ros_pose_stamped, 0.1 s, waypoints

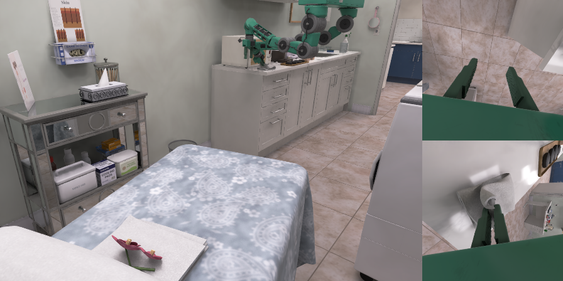R 604 -128 177, -1 -72 -70, 0 -70 72, 8. L 539 181 265, 0 0 -100, 0 -100 0, 60. Base. Camera -952 2100 528, 65 -66 -37, -71 -70 1
right_pose: {position: {x: 0.6037, y: -0.1279, z: 0.1766}, orientation: {x: 0.921, y: -0.003, z: -0.003, w: 0.388}}
right_gripper: {position: 0.0082}
left_pose: {position: {x: 0.5394, y: 0.1814, z: 0.2653}, orientation: {x: -1.000, y: 0.000, z: 0.002, w: 0.001}}
left_gripper: {position: 0.0604}
base: {forward: 0.0000, left: 0.0000, turn_left: 0.000}

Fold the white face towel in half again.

right_pose: {position: {x: 0.6035, y: -0.1226, z: 0.1544}, orientation: {x: 0.922, y: -0.001, z: -0.003, w: 0.388}}
right_gripper: {position: 0.0056}
left_pose: {position: {x: 0.5400, y: 0.1802, z: 0.2658}, orientation: {x: -1.000, y: 0.000, z: 0.002, w: 0.000}}
base: {forward: 0.0000, left: -0.0001, turn_left: 0.000}
